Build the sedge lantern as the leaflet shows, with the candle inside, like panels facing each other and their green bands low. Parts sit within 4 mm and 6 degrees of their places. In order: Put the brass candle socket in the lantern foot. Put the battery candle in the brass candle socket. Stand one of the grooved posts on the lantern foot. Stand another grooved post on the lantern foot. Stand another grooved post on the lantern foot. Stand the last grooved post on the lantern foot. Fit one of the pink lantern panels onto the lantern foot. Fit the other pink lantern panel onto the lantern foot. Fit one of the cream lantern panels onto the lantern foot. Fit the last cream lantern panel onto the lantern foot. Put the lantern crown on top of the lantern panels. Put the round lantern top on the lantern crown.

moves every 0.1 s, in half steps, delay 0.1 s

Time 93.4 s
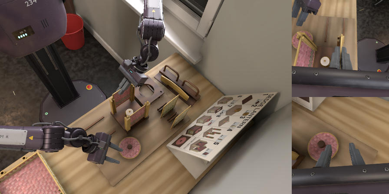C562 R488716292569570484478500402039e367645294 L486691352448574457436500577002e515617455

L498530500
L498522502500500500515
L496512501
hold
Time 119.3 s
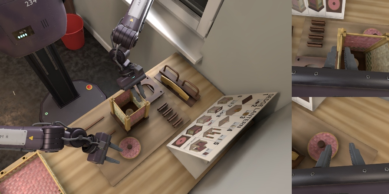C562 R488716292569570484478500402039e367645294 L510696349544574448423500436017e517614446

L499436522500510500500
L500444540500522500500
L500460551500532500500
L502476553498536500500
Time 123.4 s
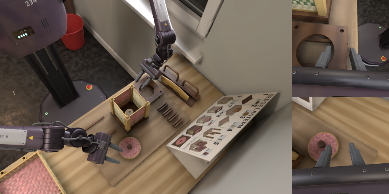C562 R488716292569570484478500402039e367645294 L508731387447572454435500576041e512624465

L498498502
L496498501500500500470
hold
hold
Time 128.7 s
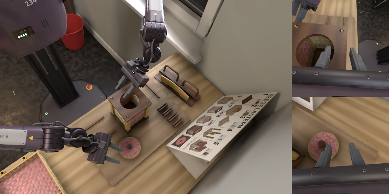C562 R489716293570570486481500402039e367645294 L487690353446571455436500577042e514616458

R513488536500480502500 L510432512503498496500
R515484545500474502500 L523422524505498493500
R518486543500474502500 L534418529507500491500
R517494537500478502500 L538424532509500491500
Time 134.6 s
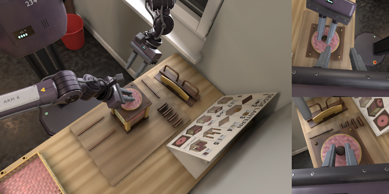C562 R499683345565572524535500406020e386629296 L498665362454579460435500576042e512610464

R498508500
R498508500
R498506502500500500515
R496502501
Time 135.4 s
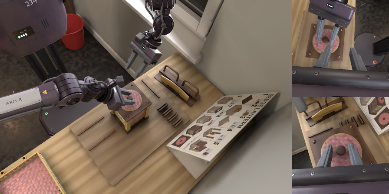C562 R499686345565572524535500406035e386630296 L498665362454579460435500576042e512610464

hold
hold
R496496499
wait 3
R492474499
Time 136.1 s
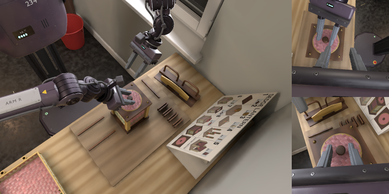C562 R499686345565572524535500406035e386630296 L498665362454579460435500576042e512610464

R488452496
R478444487498502502500
R465446475497504506500
R448448458496506512500
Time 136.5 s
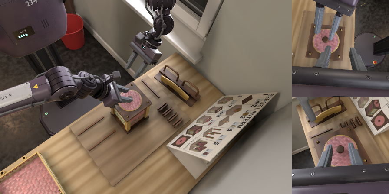C562 R495675342564574522534499406035e383624294 L498665362454579460435500576042e512610464

R437452446496508516500
R442462453496508514500
R459474465497506510500
R478488483 L498498502
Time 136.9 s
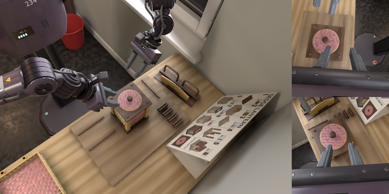C562 R483667332558580517529499404035e375617291 L498665362454579460435500576042e512610464

hold
hold
hold
hold
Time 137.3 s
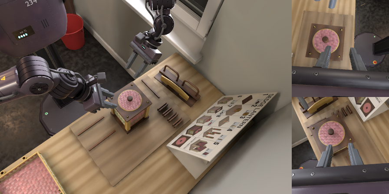C562 R483666331557580517528500404035e375617291 L498665362454579460435500576042e512610464

hold
hold
hold
hold
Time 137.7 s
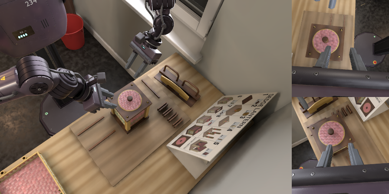C562 R483666331557580517528500404035e375617291 L498664362454579460435500576042e512610464

R496498501
hold
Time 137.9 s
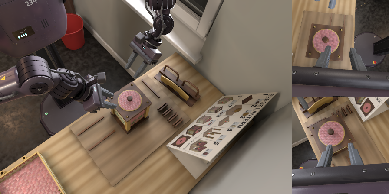C562 R483666331557580517529500404035e375617291 L498665362454579460435500576042e512610464

R496498499
done
